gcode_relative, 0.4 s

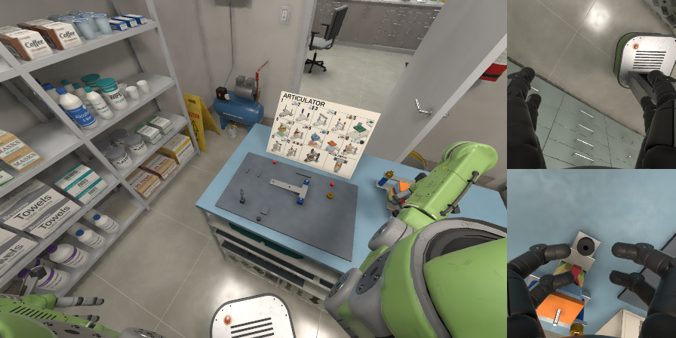R 322 -613 93, -5 1 -100, 5 100 0, 41, tips 18 -29 130, 18 29 130, -18 29 130, -18 -29 131. L 202 461 87, 0 0 -100, 0 -100 0, 126, tips 18 74 147, 18 -74 147, -18 -74 147, -18 74 147. Base. Head -10 50. Camera 107 -15 693, 63 -11 -77, -17 -98 0

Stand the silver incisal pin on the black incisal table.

T1 G91 G1 X38.0 Y74.8 Z23.2 A-0.3 B-2.8 C-1.8 S25.6
T1 M100 (thumb) 0.0 7.0 -2.0
T1 M100 (index) 0.0 -11.5 -4.0
T1 M100 (middle) 0.0 -10.8 -4.1
T1 M100 (ring) 0.0 10.8 -4.1
T2 G91 G1 X0.0 Y0.4 Z-0.2
